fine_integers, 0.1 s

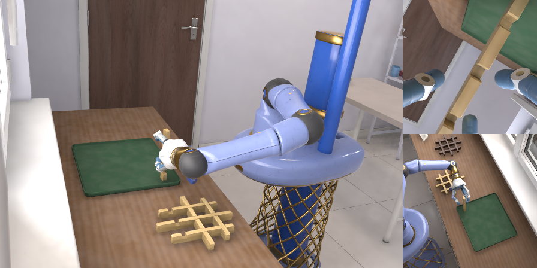R 494 3 900, -16 -94 -29, 99 -16 -2, 59, tips 0 -38 147, 32 19 146, -32 19 146. Base. Camera 998 979 1436, -50 -77 -40, -86 51 10
49380,280,89980,15568,13423,-11674,5889,0,-3786,14676,3219,1858,14615,-3224,1876,14638,0,0,0

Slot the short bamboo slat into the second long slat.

49379,279,89978,15568,13422,-11673,5932,0,-3766,14671,3179,1900,14607,-3288,1877,14638,-1,-7,0
